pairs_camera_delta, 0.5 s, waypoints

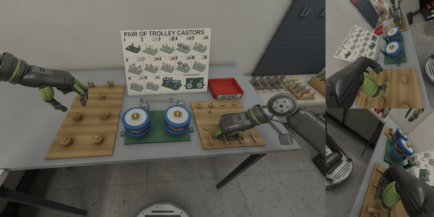R 242 122 545, 0 67 75, -99 -8 7, 2, tips 18 34 106, 19 58 107, 6 43 71, -10 40 62, -21 39 57. L -279 -13 430, 0 66 75, -83 42 -36, 40, tips 15 -20 124, 24 -74 126, 7 -75 126, -10 -40 66, -22 -39 59. Base. Head 0 48. Camera 489, 0 -67 -74

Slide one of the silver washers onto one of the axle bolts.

R: position x=+0 y=-4 z=-5 rotation rx=-0.1 ry=+0.0 rz=+0.0 grip=-1 thumb thumb_x=+1 thumb_y=+3 thumb_z=-1 index index_x=+1 index_y=-4 index_z=-1 middle middle_x=+0 middle_y=+1 middle_z=-5 ring ring_x=+0 ring_y=+1 ring_z=-4 little little_x=+0 little_y=+1 little_z=-3 | L: position x=+1 y=-1 z=+0 thumb thumb_x=+0 thumb_y=+0 thumb_z=+0 middle middle_x=+0 middle_y=+0 middle_z=+0 ring ring_x=+0 ring_y=+0 ring_z=+0 little little_x=+0 little_y=+0 little_z=+0 | base forward=+0 left=+0 turn_left=+0.0 | head pan=+0.2 tilt=-0.1
